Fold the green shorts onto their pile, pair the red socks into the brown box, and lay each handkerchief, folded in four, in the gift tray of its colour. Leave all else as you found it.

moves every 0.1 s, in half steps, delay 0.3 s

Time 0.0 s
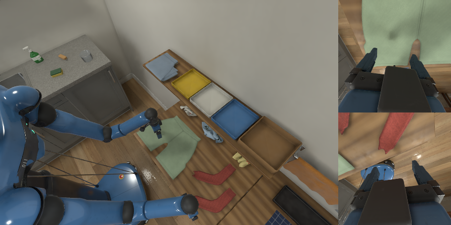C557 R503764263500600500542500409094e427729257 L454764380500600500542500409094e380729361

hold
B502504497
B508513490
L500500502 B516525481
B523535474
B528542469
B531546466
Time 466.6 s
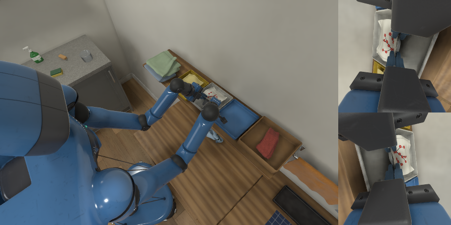C557 R542696389522568570558433547007e491715310 L534696400567572521443567453005e442712370

R491500491 L489502491
R493502493 L493502493
hold
L498500500
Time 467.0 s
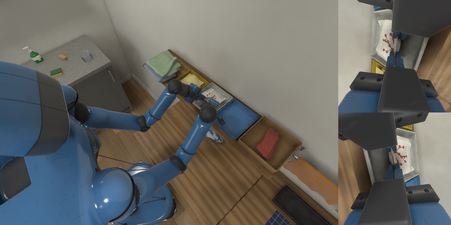C557 R540696386522568570558433547007e490716309 L531696398567572521443567453005e440713369

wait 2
R498498500500500500504 L500498500500502500514
R498498500500500500515 L500498500500502502517
L498498502
hold
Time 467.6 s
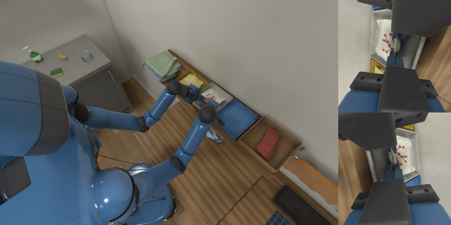C557 R539696386522568570558433547007e489717308 L530696397567572521443567453005e440714369

hold
hold
hold
R498498500
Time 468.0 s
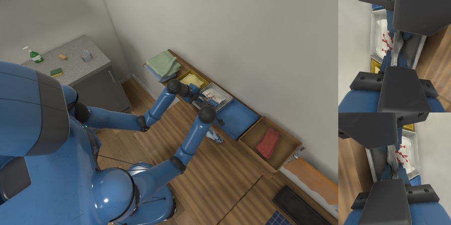C557 R539696386522568570558433547022e489717308 L530696398566572520442566453022e440713369

R496496497 L498496498
R494494497 L495494495
R491490493 L491490491
R485486490 L487486488
R483482488 L484480486500500498500
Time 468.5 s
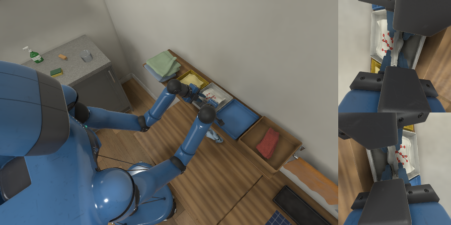C557 R538696386522568570558433547022e489717308 L530696397566572520442567453022e440713369

R482478484502500500500 L482476486
R482476484502500498500 L479476487502500498500
R484476482503500496500 L479476491504500497500
R486474482504500497500 L479476493503500496500
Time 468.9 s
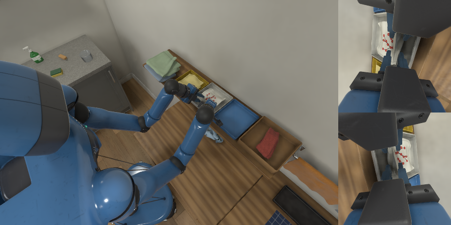C557 R535692383522568570558433547022e489717308 L527692395567572520442567453022e440713368

R488476480504500497500 L479474493503500496500
R489478478503500494500 L475476493505500495500
R489480476503500494500 L473480492505500495500
R489482474505500495500 L473484492505500495500
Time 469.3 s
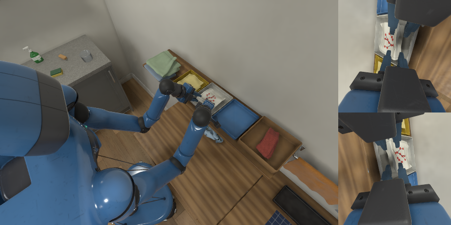C557 R532687379524565572556430544022e489717308 L522687393569569522444569455022e440714367

R489484472505500493500 L472486494505500495500
R490488470505498493500 L470488496505500493500
R492490471505498495500 L470488500505500493500
R493490475505500495500 L474490501505500495500
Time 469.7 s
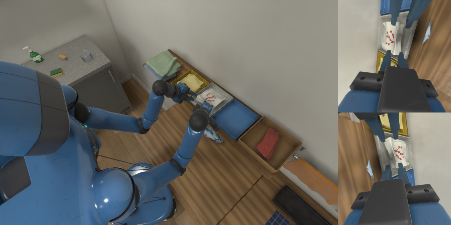C557 R530683374527562574553426542022e489718306 L516683391571566524447574458022e439715367

R495492479505500495500 L478494501504500497500
R498496484 L484496500
R499498490502500498500 L490498501502500498500
hold
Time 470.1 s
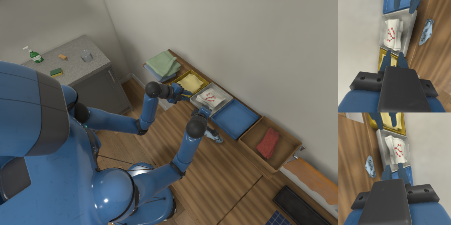C557 R528681368530557576549422540022e488720303 L510681391575561527451578460022e436718366

R500500498 L498500500
hold
hold
R493508491501504504500 L491508495496498499500
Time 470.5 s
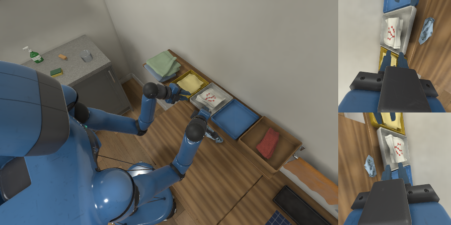C557 R528680366530556577548421539022e488721301 L508680391575560528452579462022e434719366

R486518482501508508506 L479518491492494499500
R478530469502514512500 L464530485488492496500
R471540460506518517511 L452540480484488496500
R467546455508520519500 L448546479482486496500
R469548458507522521500 L452548480480486497504
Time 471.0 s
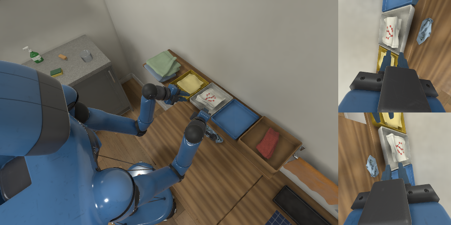C557 R527682364531557577552423537022e486723300 L506682390575560527453578458022e433721365

R478548465507522521500 L464548485478484497500
R485544474507520523500 L477546491476484497500
R492540481507518523500 L484542496474482497500
R496538485507514525500 L486538496474482497500
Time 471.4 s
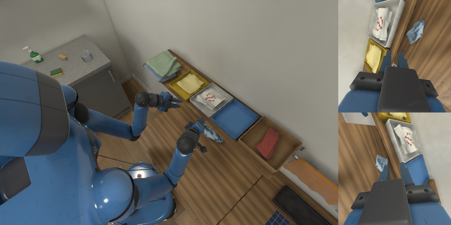C557 R520692355534557574567429523033e475731290 L496692386574561527460573444022e421729361

R496534487507512525500 L488534496474482497500
R493532489507514523500 L488532496472482498500
R493530489509514523500 L490532497472482498500
R495530489509514525500 L490530497472480498500
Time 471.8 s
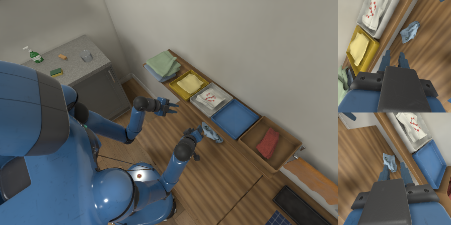C557 R518701350534559573581442510033e467736282 L491702384573564525471561427026e411734359

R497528492507514525500 L492528497474480497500
R497528492507512525500 L492530497474482497500
R497528492507512523500 L492532497472482498500
R497530492507514523500 L494532497472482498500
